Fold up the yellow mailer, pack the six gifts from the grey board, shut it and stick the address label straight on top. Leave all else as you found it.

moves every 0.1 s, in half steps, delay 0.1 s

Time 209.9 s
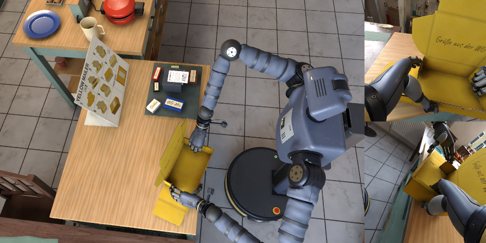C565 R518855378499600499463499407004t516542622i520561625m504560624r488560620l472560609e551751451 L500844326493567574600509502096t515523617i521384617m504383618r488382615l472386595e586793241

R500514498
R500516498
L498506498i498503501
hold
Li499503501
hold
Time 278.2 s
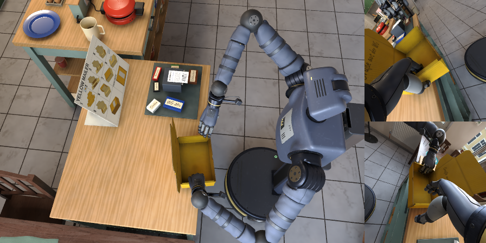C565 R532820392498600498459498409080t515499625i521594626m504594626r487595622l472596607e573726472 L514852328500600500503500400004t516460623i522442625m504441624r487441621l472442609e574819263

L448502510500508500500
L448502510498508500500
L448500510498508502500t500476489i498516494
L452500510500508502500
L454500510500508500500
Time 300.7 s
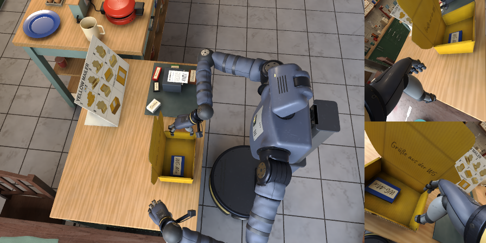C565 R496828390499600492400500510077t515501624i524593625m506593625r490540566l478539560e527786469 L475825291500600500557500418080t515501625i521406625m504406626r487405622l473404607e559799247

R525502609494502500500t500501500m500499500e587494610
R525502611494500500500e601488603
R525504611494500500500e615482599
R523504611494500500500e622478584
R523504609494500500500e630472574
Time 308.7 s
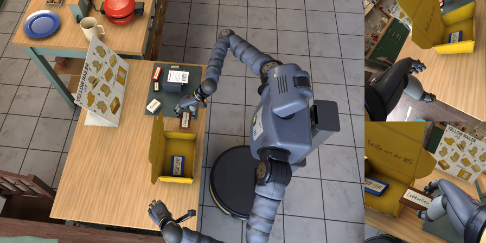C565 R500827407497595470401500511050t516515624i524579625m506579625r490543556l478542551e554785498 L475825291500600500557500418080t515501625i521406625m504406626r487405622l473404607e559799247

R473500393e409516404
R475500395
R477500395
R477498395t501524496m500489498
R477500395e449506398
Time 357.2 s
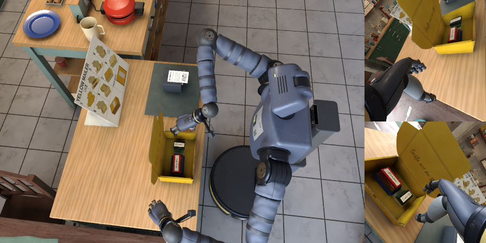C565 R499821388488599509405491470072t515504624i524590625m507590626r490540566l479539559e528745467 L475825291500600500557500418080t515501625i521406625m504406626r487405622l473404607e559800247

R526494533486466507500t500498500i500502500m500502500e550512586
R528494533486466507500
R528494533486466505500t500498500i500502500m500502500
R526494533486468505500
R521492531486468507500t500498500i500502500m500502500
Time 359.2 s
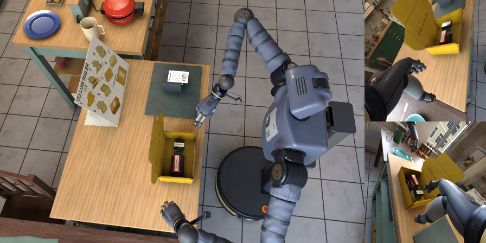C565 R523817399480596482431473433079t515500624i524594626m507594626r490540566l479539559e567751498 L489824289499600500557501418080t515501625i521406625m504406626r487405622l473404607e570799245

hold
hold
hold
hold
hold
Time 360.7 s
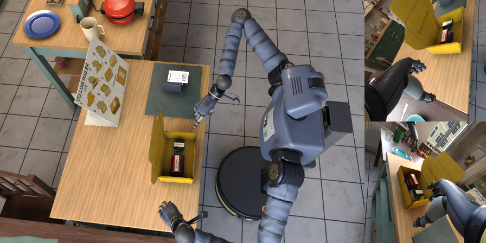C565 R520818399481597482431474433071t515489623i515605624m506544577r490540566l479539559e567751498 L487825289500600500557500418080t515501625i521406625m504406626r487405622l473404607e570799245

Rt500499500
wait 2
Lt500501500i499497500m500507499r500502500
Lt500505500i497494500m500528490r500521496l501510503
Lt500508499i495491499m501542472r501547477l504536500
Lt500509498i495492498m502538459r502547458l507555479
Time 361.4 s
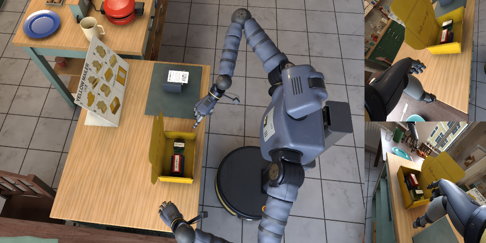C565 R520818399481597482431474433072t515488623i515605624m506543574r490540566l479539559e567751498 L487825289500600500557500418076t515505625i519401625m504427619r487421619l473412609e570799245

Lm501521465r503528452l505542455
Lm501507482l503518459
Li500499500m501502493l500501478
Lm500500495r500500497l500498493
Lr500500499l500499496
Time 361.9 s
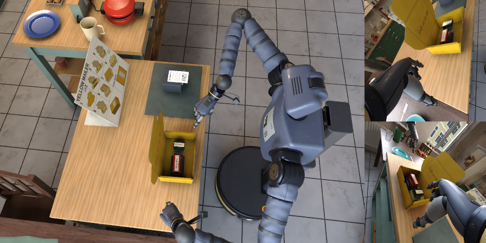C565 R520818399481597482431474433072t515488623i515605624m506543574r490540566l479539559e567751498 L487825289500600500557500418072t515512623i515394623m506457579r490460567l479462564e570799245

hold
hold
Ll501500499
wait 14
R482496505496498504500t500506502i500495502 L497484516504492506500
R462492508490496508500t500510502i500490502 L492466532506482510500
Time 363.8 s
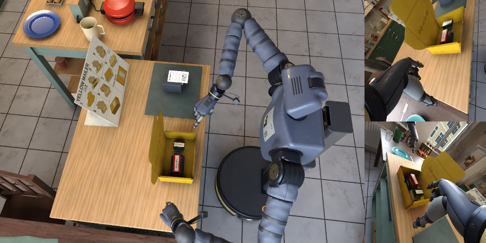C565 R519817399480596481431473432070t515489623i515604624m506543574r490540566l479539559e567752498 L486824291499600501559502419072t515512623i515394624m506456575r490460566l479461560e570799245

R447488513485496513500t500509501 L488452549509476514500
R439486515483496517500t500509500i500490500 L485444561511470518500
R435482515483494517500t500511500i500490500 L483442567513468519500
R433480515483494517500t500512500i500489500 L481442567513468519500
R429482515481494517500t500512500i500489500 L483444565513470519500
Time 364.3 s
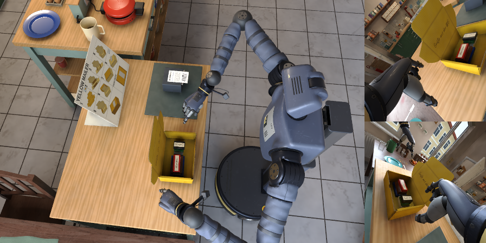C565 R504813402470590468439456434046t515504624i515588626m506543574r490540566l479539559e570757500 L482811305484598508575517436072t515512623i515394624m506456575r490460566l479461560e569800246

R429484513483494517500t500511500i500489500 L483444565513468519500
R432490503487496513500t500510500i500489500 L483444567513468519500
R436498493492498506500t500509500i500495500 L481442567513468519500e438530551
R441502485t500508500i500494500 L481442569513470519500e429530563
R447502478t500502500i500493499 L483444573511470520500
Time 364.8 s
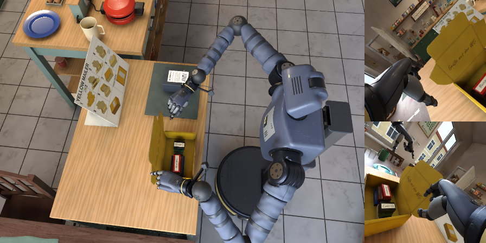C565 R484811402463582456447443438022t515522625i515573626m506543574r490540566l479539559e563763497 L476794324462592511585539466072t515512623i515394624m506456575r490460566l479461560e553807258

R453502480t501501500i500496500 L488450583511472516500
R459502486t501505499i501494499 L490458595509478514500
R476500493t501513497i501488497m500500497r500500497l500500498 L493474602504486510500
Rt500501500i499501500m500501500r500500501l500501500 L495486604502492506500
Rm500500501r500500501l500500501 L499496602
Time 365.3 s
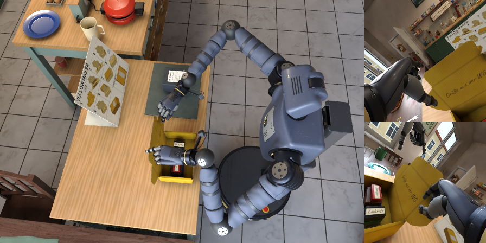C565 R475811398463582456446443438007t516530623i516561624m506543573r490540564l479539558e556762492 L473785347451587509585550483072t515512623i515394624m506456575r490460566l479461560e536810278

R502500500 L503500600
L505504600
Rt500499500 L505508600
L504516592500500498500e481496573
L506526580e491500559
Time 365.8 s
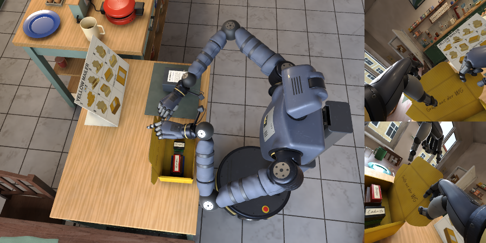C565 R476811398463582457446443438016t515525624i515569625m506543574r490540566l479539560e556763492 L474787376451587509585550484072t515512623i515394624m506456575r490460566l479461560e524809306

L508540546500500496500
L511546514500502494500
L508532498
hold
Li500504501
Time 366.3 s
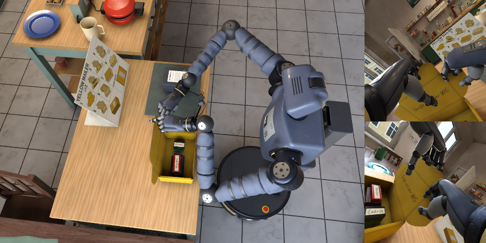C565 R476811398463582457447443438016t515525624i515569625m506543574r490540566l479539560e556763492 L476794382453588509586548483074t515512623i516391622m506456575r490460566l479461560e526812309

Li499505502
Li499506502
Li500506502
Li500507503
L498506498i500507502
hold
Li500507502
hold
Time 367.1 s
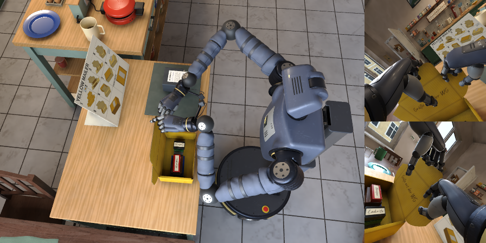C565 R476811398463582457447443438016t515525624i515569625m506543574r490540566l479539560e556763492 L475794382453588510586548483072t515512623i515394623m506456575r490460566l479461560e526812309

hold
Li501506502
hold
hold
Ri500501500 Li500503501
Li500504501
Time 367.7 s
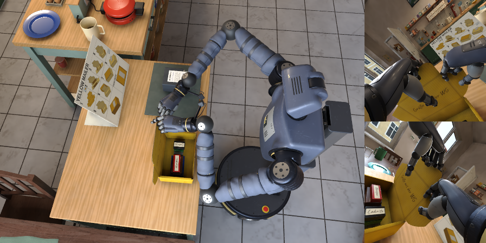C565 R476811398463582457447443438016t515525624i515569625m506543574r490540566l479539560e556763492 L475795382454588509587547483070t515512623i516398625m506456575r490460566l479461560e526812309

Li500505501
hold
Li500504501
hold
Li499504501
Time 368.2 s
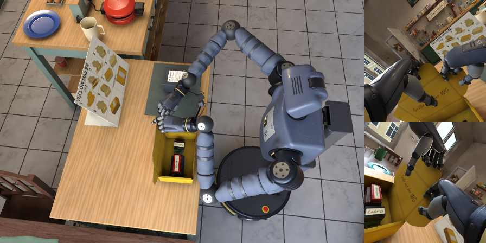C565 R476811398463582457447443438017t515525624i515569625m506543574r490540566l479539560e556763492 L475795382454588509587547483068t515512623i516402625m506456575r490460566l479461560e526812309

hold
Ri499501500 Li500504501
hold
hold
hold
Ri499502500 L520500499
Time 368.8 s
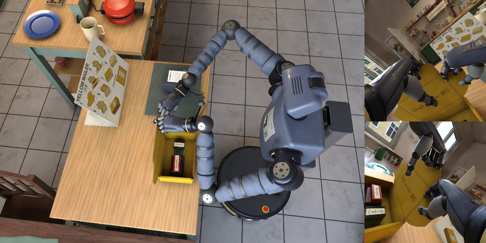C565 R476811398463582456447443438017t515525624i515569625m506543574r490540566l479539560e556763492 L475795382454588509587547483068t515512623i515403626m506456575r490460566l479461560e526812309

L540500496500498500500m501500499
L548508496
R498500502 L548516496
L544524496
L538526496i500503501m499500500
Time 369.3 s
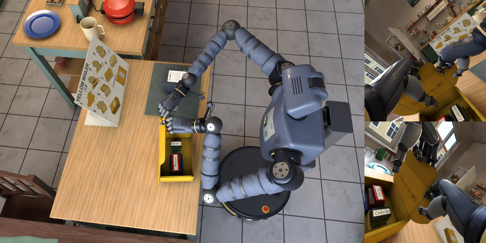C565 R476811398463582456447443438016t515525624i515568625m506543574r490540566l479539560e556763492 L486797381453588509587547484068t515512623i516402626m507456574r490460566l479461560e528815309

Ri499504501 L524520497
hold
hold
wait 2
Ri498504500 Li500503500
hold
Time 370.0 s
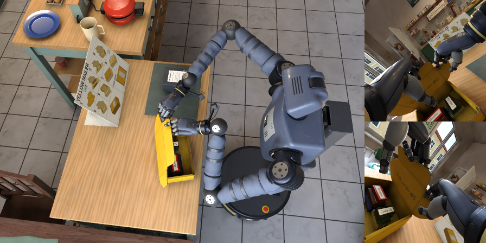C565 R476811398463582456447443438016t515525624i515568626m506543574r490540566l479539560e556763492 L490799380453588509587547484069t515512623i515401626m506456574r490460566l479461560e530818308

Ri498505500
hold
Li500504501
Li500505502
Li500506502
Li501507502
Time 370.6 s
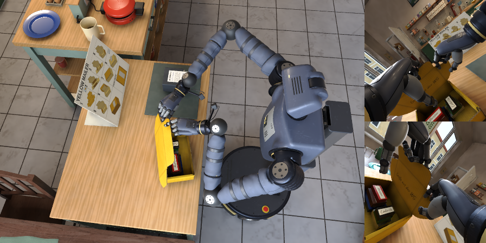C565 R476811398463582456447443438017t515525624i515569625m506543574r490540566l479539560e556763492 L490799380454588509587547484069t515512623i515400625m506456574r490460566l479461560e530818308

hold
Ri499505501
hold
hold
Li500504500
Li500503500
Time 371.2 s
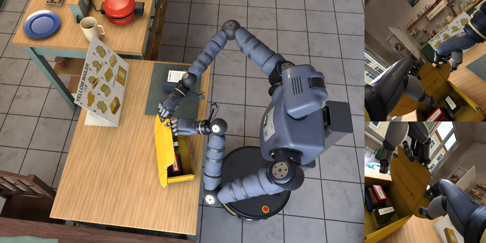C565 R476811398463582456447443438017t515525624i515569626m506543574r490540566l479539560e556763492 L490799380454588509587547484068t515512623i516402626m506456574r490460566l479461560e530818308

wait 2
Li500504501
Li500505501m501500501
Ri499504500 Li500506502
hold
Li501507502
hold
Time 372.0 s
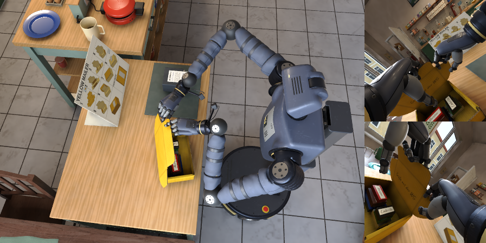C565 R476811398463582456447443438017t515525624i515569625m506543574r490540566l479539560e556763492 L490799380453588509587547484068t515512623i515402626m507456575r490460566l479461560e530818308

Li500505501
Li500504500
Li500503500m499500500
Ri499505500
hold
hold
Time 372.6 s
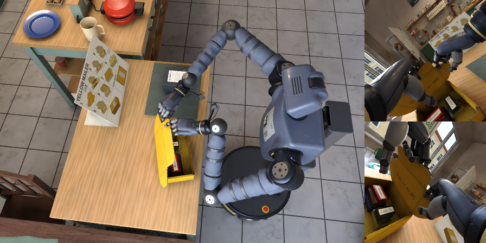C565 R476811398463582456447443438017t515525624i515569625m506543574r490540566l479539560e556763492 L490800380454588509587547484068t515512623i516403626m506456574r490460566l479461560e530818308

Ri498505501 Li501504501m500500499
hold
Ri498505501 Li501505501
hold
Lm501500500
Li500506501
hold
Ri499505501
hold
Lm500500501
Li501506502
Lm499500501
hold
Ri499505500 Li501505501
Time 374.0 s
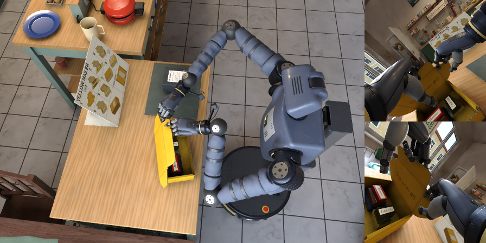C565 R476811398463582457447443438017t515525624i515569626m506543574r490540566l479539560e556763492 L490799380453588509587547484068t515512623i516403626m506456575r490460566l479461560e530818308

hold
Li500503500m500500499
hold
Li500502500
hold
hold
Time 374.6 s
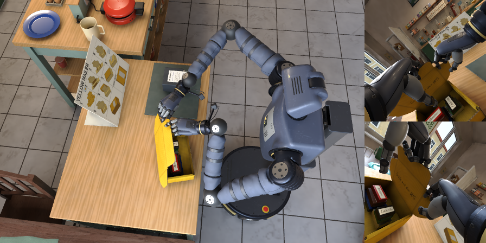C565 R476811398463582457447443438017t515525624i515569625m506543574r490540566l479539560e556763492 L490800380454588509587547484068t515512623i515402625m506456574r490460566l479461560e530818308

Ri498504500 Li501504501
Li501505501m501500500
hold
L500500502i500506502
hold
Lm500500501
hold
Li501504500m499500500
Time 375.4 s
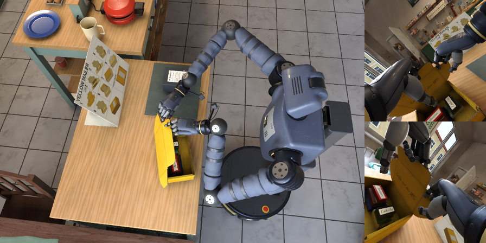C565 R476811398463582457447443438017t515525624i515569625m506543574r490540566l479539560e556763492 L490799381454588509587547484068t515512623i515404626m507456575r490460566l479461560e530818308

Li501503500
Li501501500
Ri499505501
hold
hold
Li500504501m501500500
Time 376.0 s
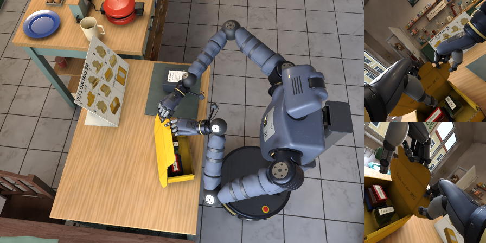C565 R476811398463582457447443438017t515525624i515569625m506543574r490540566l479539560e556763492 L490800380454588509587547484068t515512623i515403626m507456574r490460566l479461560e530818308

hold
hold
Ri499504500 Li501505501
hold
hold
Ri499504501 Lm499500500
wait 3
Li501505501
Ri499504500
hold
hold
L498500502500498500500t500498501i500507502m501500500
L488494505502486498500t500495502i500510502e487488521
R500500504 L476486509504474498500t500490502i500506502
R511502518 L471484511504468498500t500489502m500500499r500500499l500500499
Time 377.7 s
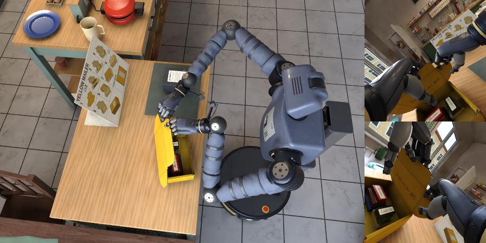C565 R476811399463582457447443438017t515525624i515570625m506543574r490540566l479539560e556763492 L487798381454588506588547494060t515507624i516408627m507456574r490460566l479461560e528816313

R526506533500498500500 L470482509506468498500t500483502i500509500m500500497r500500497l500500497
R536514538506490498500i500499500 L468480498508478496500t501478501i501519500l501500497
R538522532512478495500i500497500 L461478486508488494500t501480501i501517500m500500497r500500497
R529528517516472493500 L459480474510498492500t501486500i501513499m500500497r500500497l501499497
R518530503518470491500 L458480468510502492500t500495500i500505500m500500497r500500497
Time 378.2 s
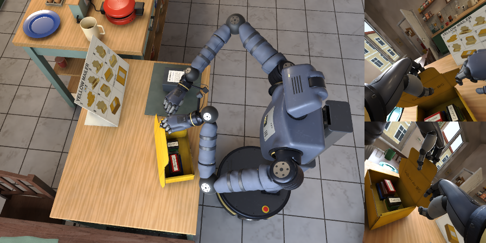C565 R484816407470586458454449428018t515525624i515571626m506543574r490540566l479539560e560753493 L478793380458591504590541511023t516480626i517427628m507456570r490460562l479461556e525812319

R514530497520468491500e466450456 L464482466510504494500t499510500i498497499m499500504r500500502l500500502e490482464
R514530499520468491500e466464458 L474484467512504493500t499491498i499509498r500500505l500501505e490478452
R516530499518468491500e466478460 L486486467514504493500m500500502r500499504l500500504e496490456
R516530497518468491500e466488460 L492490466512504493500t500486498i500511499m500500502l500500502
R518538491520468491500e466498462 L495494478508504494500t500493499i500507499m500500501
